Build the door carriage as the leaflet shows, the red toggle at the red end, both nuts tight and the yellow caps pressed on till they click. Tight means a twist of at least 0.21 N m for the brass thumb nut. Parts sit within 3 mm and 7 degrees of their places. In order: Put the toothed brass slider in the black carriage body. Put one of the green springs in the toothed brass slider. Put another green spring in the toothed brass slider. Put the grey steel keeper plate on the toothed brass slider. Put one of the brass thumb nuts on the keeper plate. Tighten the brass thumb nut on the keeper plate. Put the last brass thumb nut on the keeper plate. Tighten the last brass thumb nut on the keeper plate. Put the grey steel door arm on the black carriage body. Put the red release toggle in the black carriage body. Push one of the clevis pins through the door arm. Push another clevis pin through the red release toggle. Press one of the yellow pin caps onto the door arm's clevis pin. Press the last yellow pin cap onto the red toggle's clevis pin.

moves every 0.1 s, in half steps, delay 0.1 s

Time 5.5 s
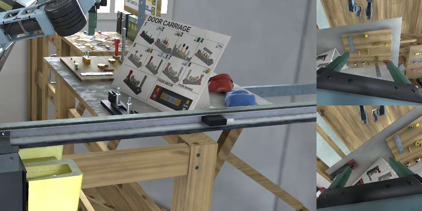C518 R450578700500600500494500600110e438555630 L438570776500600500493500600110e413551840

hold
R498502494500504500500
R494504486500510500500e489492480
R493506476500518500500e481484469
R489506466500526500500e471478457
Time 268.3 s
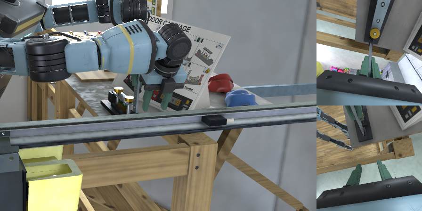C518 R506608594484593534591500541045e443567547 L493601621514594469591501542006e464560711

L500504500
L500502500
L502504501
L501504503
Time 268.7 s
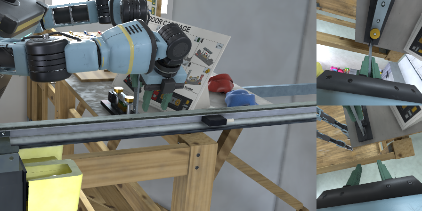C518 R506608594484593534591500541045e443567547 L493602621514594469591501542006e464560711

hold
L500504500
L500506500
L500508500
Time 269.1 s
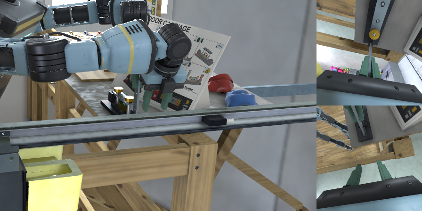C518 R506608594484593534591500541045e443567547 L493603621514594469591501542006e464561712

L500508500
L500510500
L500508500
L500508500
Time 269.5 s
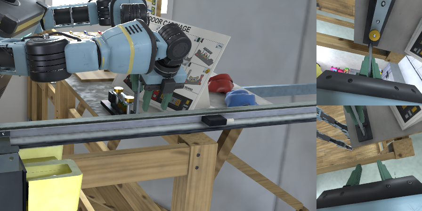C518 R506608594484593534591500541045e443567547 L493605621514594469591501542006e464562712

L500508500
L498508499
L498508499
L500508500
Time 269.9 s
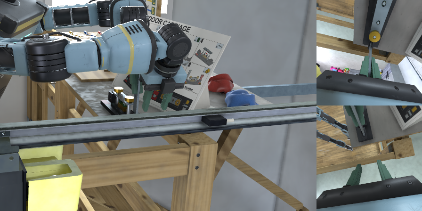C518 R506608594484593534591500541045e443567547 L493607621514594469591501542006e464563712

L500506500
L499504502
L499504502
L499504502
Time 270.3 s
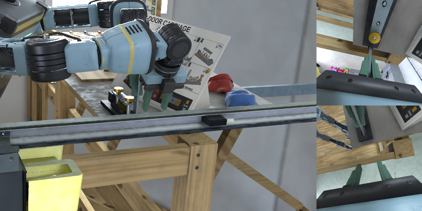C518 R506608594484593534591500541045e443567547 L493608621514594469591500542006e464564712

L498504499
hold
L498504499
L498506499
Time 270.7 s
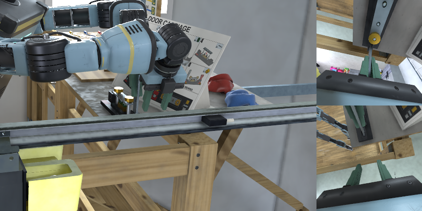C518 R506608594484593534591500541045e443567547 L493609621514594469591500542006e464564712

L500508500
L500500500
hold
hold
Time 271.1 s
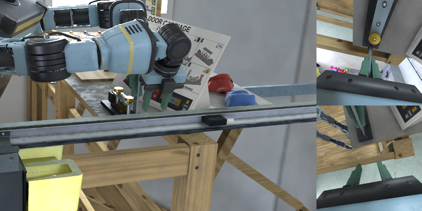C518 R506608594484593534591500541045e443567547 L493609621514594469591500542006e465564712

hold
hold
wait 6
L500500500502500501528
hold
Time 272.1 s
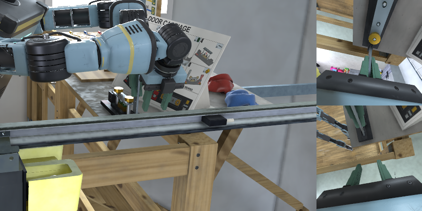C518 R506608594484593534591500541045e443567547 L493609621514594469591500542007e465564712

hold
hold
hold
hold
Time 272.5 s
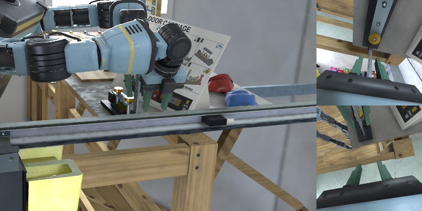C518 R506608594484593534591500541045e443567547 L493609621514594470591500542034e464564712

hold
hold
L492496516
L483490536
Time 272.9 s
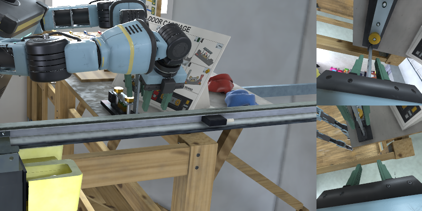C518 R506608594484593534591500541045e443567547 L493609622514594470591500542034e464564712

L475484559
L469484576
L464488589502502501500e487488591
L462492595504502501500
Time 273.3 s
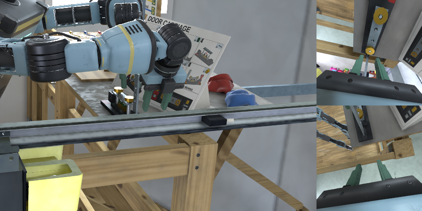C518 R506608594484593534591500541045e443567547 L487606635514594470591500542034e464563724

L464494597503500503500
L466496598503500503500
L465496600505500504500
L463496599506500502500e461496588
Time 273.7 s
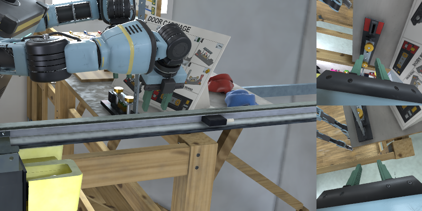C518 R506608594484593534591500541045e443567547 L479605656513595471591500541034e459563744

L463498599506500502500
L463500599
L466498598503502503500
L469498601505502504500
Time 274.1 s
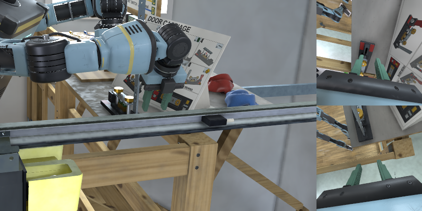C518 R506608594484593534591500541045e443567547 L471604677512596474591500542034e449563763

L471498602e425510580
L472500603e418512577
L477500602e409516572
L479502603
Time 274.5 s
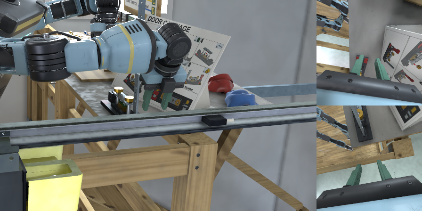C518 R506608594484593535591500541045e443567547 L465604699511596475591500541034e433566780

L479500601
L479498601
L479498601
L479500601
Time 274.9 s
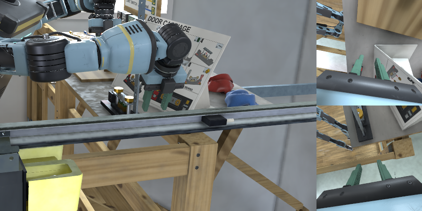C518 R506608594484593534591500541045e443567547 L460603721511596475591500541034e413571793

L481500602
L485498603
L491496603
L495498606
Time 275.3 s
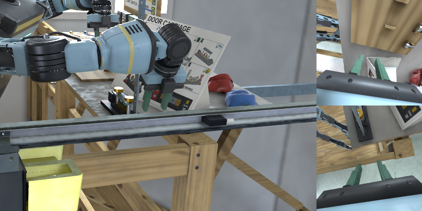C518 R506608594484593534591500541045e443567547 L457603743511596475591500541034e393575798

L495500604e449512506
L496500602e459514503
L496498602e468512500
L496498602
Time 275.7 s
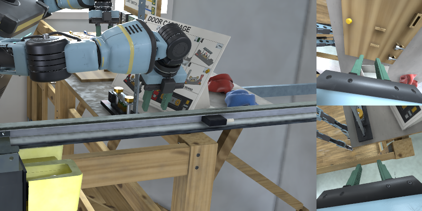C518 R506608594484593534591500541045e443567547 L455603765511596475591500541034e382578799

L496498602
L498498601
L507498602
L516496601
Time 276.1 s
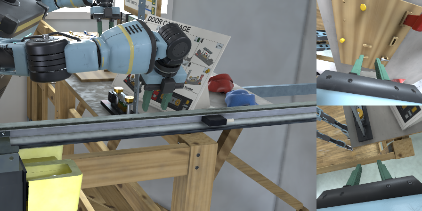C518 R506608594484593534591500541045e443567547 L455602790511596475591501541034e378578799

L526498596
L533502592
L533508586
L529518574
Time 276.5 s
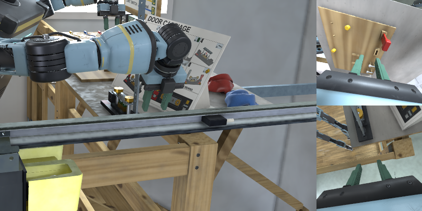C518 R506608594484593534591500541045e443567547 L460603810510596475591501541034e387576799

L522534552
L513546528
L507544509
L503536503
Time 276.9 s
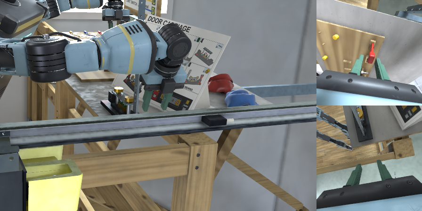C518 R506608594484593534591500541045e443567547 L463611818510596475591501541034e390576798

L502520501
hold
L501500498
hold
hold
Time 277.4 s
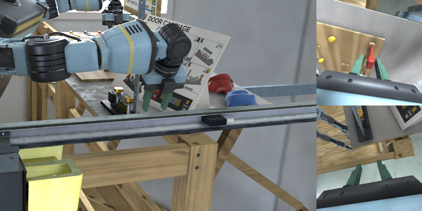C518 R506608594484593534591500541045e443567547 L463613818511596476591500541034e390576799

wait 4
L502498501
L504496501500500500466
L504498501
hold
hold
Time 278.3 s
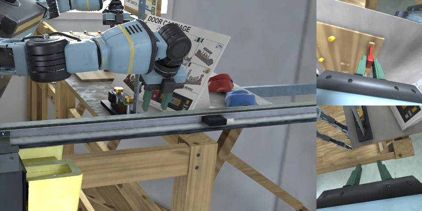C518 R506608594484593534591500541045e443567547 L464613818511596476591500541016e391576798

hold
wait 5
L500482500
L501464498
L499450491
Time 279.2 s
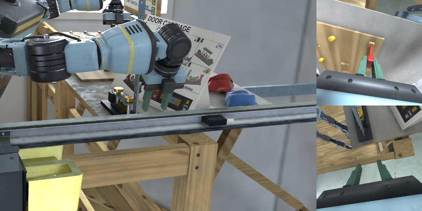C518 R506608594484593534591500541045e443567547 L464610818511596476591500541015e391576798

L493446478
L482462454
Re499500502 L476484430500498500500e456510504
L472496418e452514504
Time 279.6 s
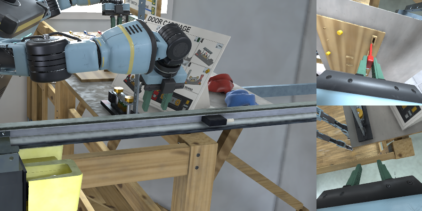C518 R506608594484593534591500541045e443567547 L462602811511597477591500541015e387576799

L471498414e455514501
L469500413
L470498411
L472496410
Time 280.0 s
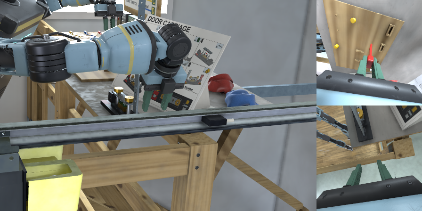C518 R506608594484593534591500541045e443567547 L456601795511597477591499542015e380578799

L477498409
L486500406
L498500404e514502503
L504498404e529500502
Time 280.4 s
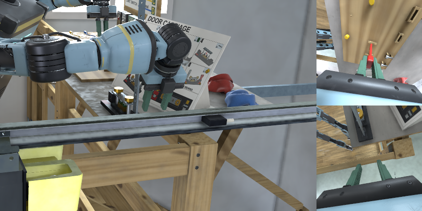C518 R506608594484593534591500541045e443567547 L452601775511597477591499542015e376578799

L508498405
L507502407
L506502409
L506500409
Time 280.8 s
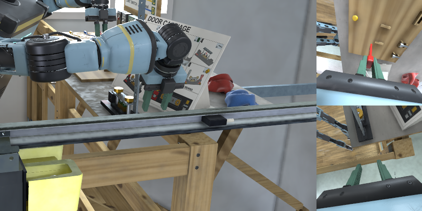C518 R506608594484593534591500541045e443567547 L453601753511597477591500542015e385577799

L506498409
L507498407
L509496408
L515496408500500500500
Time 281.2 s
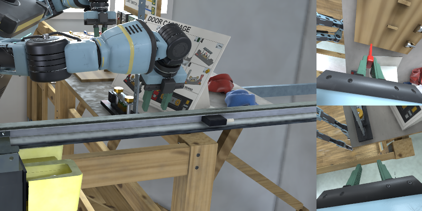C518 R506608594484593534591500541045e443567547 L454600736511597476591500542015e396574798

L521496410e586478471
L527496412e586474467
L527496416e584474460
L526496414e584476453
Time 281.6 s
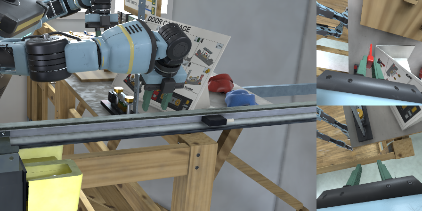C518 R506608594484593534591500541045e443567547 L460599714511597477591500542015e419568790

L524496413
L524496413
L522496412
L523498411
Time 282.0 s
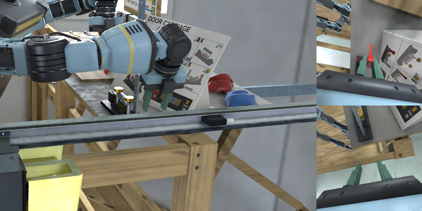C518 R506608594484593534591500541045e443567547 L464599698511597477591500542015e433565781

L525502409e562478431
L527504410e560484426
L526502414e552486423
L521506429
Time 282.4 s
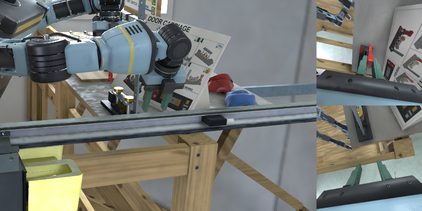C518 R506608594484593534591500541045e443567547 L470599678511597477591500542015e447561765

L516516448
L511516470
L504522489
hold
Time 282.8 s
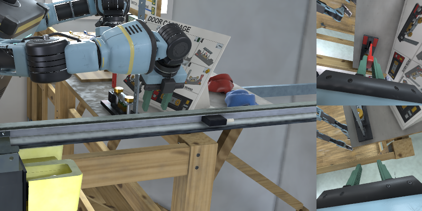C518 R506608594484593534591500541045e443567547 L473602666511597477591500542015e454561754

L500504500
hold
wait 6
L498502499
L497502501498500499500
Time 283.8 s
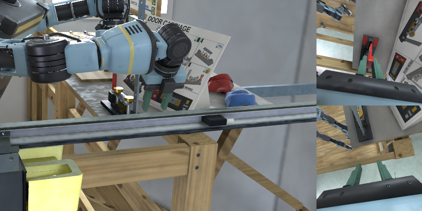C518 R506608594484593534591500541045e443567547 L473603666511597476591500542015e454561754

L496502501
hold
L498502499
hold
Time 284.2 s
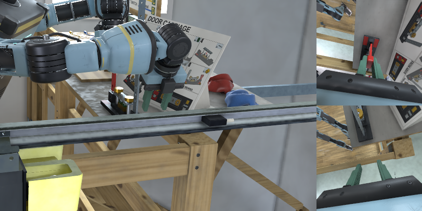C518 R506608594484593534591500541045e443567547 L473604666511596476591500542015e454562755

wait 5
L498500499
L499500497
L499500497
L498502499
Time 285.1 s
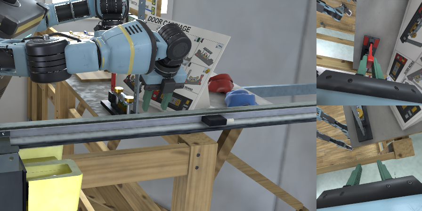C518 R506608594484593534591500541045e443567547 L473604666511596476591500542015e454562754

L498504499
L500504500
L500504500
L500504500
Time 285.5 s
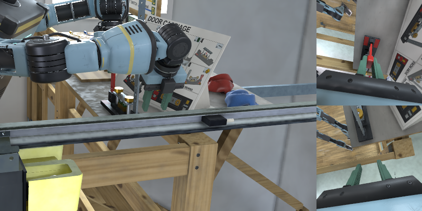C518 R506608594484593534591500541045e443567547 L472604666511596476591500542015e454562754

L500504500
L500506500
L500500500
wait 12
L502502501
hold
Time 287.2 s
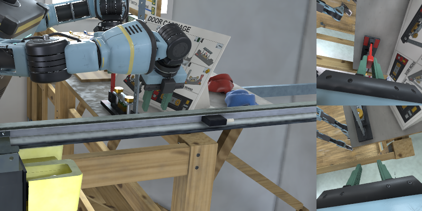C518 R506608594484593534591500541045e443567547 L472605665511596476591500542015e454562754

L501504503
hold
hold
L502502501
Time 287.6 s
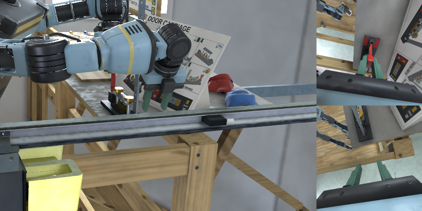C518 R506608594484593534591500541045e443567547 L472605666511596475591500542015e454563755

hold
hold
hold
L500502500
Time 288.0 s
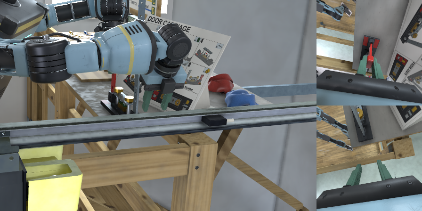C518 R506608594484593534591500541045e443567547 L473605666511596476591500542015e454563755

hold
L500502500
L500502500
L500504500
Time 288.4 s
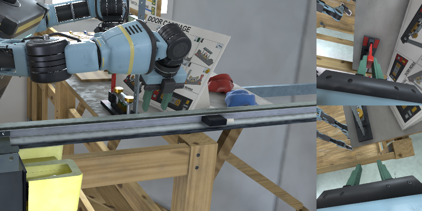C518 R506608594484593534591500541045e443567547 L473605666511596476591500542015e454563755

hold
L500502500
L500502500
L500504500
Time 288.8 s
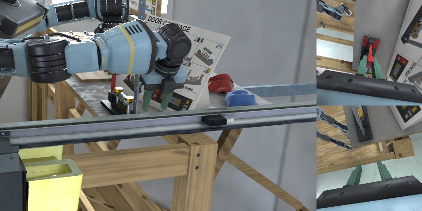C518 R506608594484593534591500541045e443567547 L473606666511596476591500542015e454563755

hold
L500502500
L500502500
L500504500
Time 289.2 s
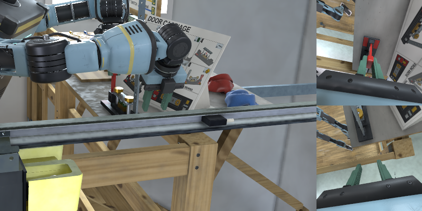C518 R506608594484593534591500541045e443567547 L473607666511596476591500542015e454563755

hold
L500502500
L500502500
L500504500
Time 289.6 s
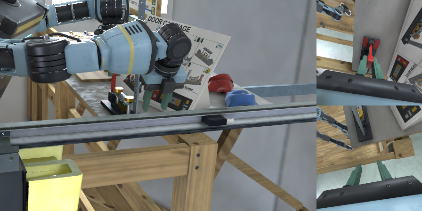C518 R506608594484593534591500541045e443567547 L473607666511596476591500542015e454564755

hold
L500502500
L500502500
hold
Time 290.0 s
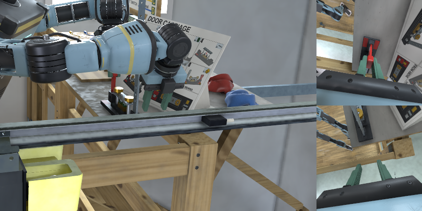C518 R506608594484593534591500541045e443567547 L473608666511596476591500542015e454564755

L500502500
L500504500
hold
L500502500
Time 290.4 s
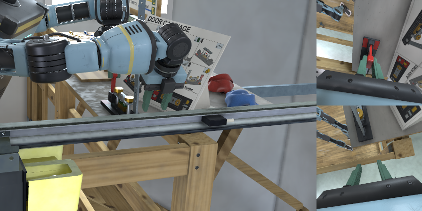C518 R506608594484593534591500541045e443567547 L473609666511596476591500542015e455564755

L500502500
hold
hold
hold
L500504500
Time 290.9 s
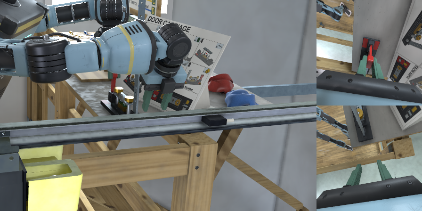C518 R506608594484593534591500541045e443567547 L473609666511596476591500542015e455565755

L500508500
L501510498
L501510498
L500510500
